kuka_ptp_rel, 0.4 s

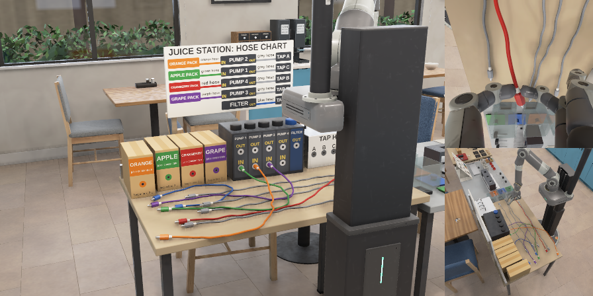R joints 39 48 0 131 19 -9 -59, 359 -264 930, 8 -12 -99, 99 8 7, 7, tips 0 -17 158, 30 101 174, 0 13 160, -30 97 176. Torso joints 980. Base. Camera -1181 764 1508, 92 -28 -29, -30 -96 -2

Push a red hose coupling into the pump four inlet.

PTP_REL {A1 -1.86, A2 -10.66, A3 1.52, A4 4.21, A5 -8.93, A6 7.13, A7 -7.30}
GRIP(0.0)
SET_thumb({thumb_x 0.0, thumb_y 5.1, thumb_z -3.8})
SET_index({index_x 0.0, index_y 1.8, index_z -0.4})
SET_middle({middle_x 0.0, middle_y -7.3, middle_z -6.0})
SET_ring({ring_x 0.0, ring_y 1.0, ring_z -0.5})
